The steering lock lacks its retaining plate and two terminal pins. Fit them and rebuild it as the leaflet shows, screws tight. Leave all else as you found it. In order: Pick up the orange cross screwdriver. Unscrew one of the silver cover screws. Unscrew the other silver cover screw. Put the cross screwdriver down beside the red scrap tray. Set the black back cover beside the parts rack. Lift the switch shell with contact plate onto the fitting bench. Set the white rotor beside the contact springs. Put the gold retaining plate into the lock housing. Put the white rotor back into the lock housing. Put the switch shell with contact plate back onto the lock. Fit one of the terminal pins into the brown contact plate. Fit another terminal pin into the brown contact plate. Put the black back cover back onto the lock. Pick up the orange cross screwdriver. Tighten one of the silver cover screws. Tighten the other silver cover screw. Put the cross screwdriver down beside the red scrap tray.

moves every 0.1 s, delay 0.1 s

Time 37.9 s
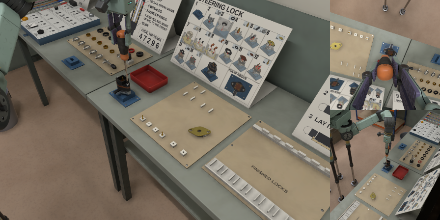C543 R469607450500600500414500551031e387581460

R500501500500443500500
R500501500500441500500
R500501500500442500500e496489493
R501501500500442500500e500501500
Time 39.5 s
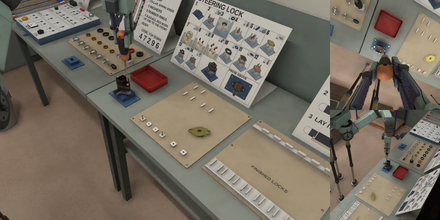C543 R470607450500600500596500471031e384572456

R500501501500442500500e501503502
R500501501500443500500e500500500
R500501500500441500500
R500501500500445500500e497492495
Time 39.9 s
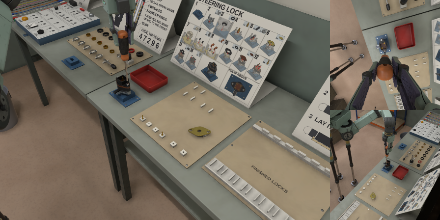C543 R470607450500600500584500554031e383572456

R500498500500465500500e500501501
R500496500500492500500
R500495500500522500500
R501497500500546500500
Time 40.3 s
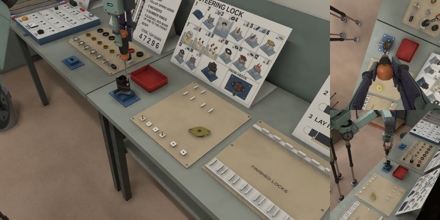C543 R470607450500600500547500588031e383570455

R501500500500558500500
R501500500500559500500
R500500499500559500500e507517508
R500500499500559500500e503507503
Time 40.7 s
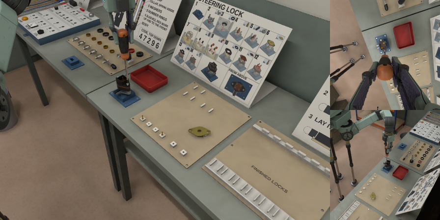C543 R470606450500600500595500531031e386578459

R500500500500559500500e500500500
R500500500500559500500e501500500
R500500500500559500500e500500500
R500500499500559500500e499498499
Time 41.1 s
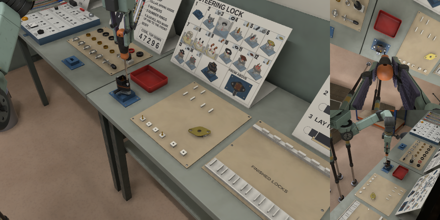C543 R470606450500600500585500448031e387580460

R500499499500559500500e499498499
R500499499500559499500e499500500
R500500500500558499500e500503501
R499500500500559500500e499500500
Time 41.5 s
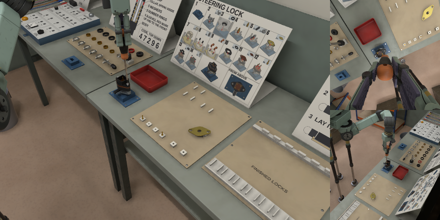C543 R470606449500600500514500401031e387580460

R499500500500559500500e499497499
R500500500500559500500e500499500
R500500500500558500500e500498499
R500500500500559500500e501503501
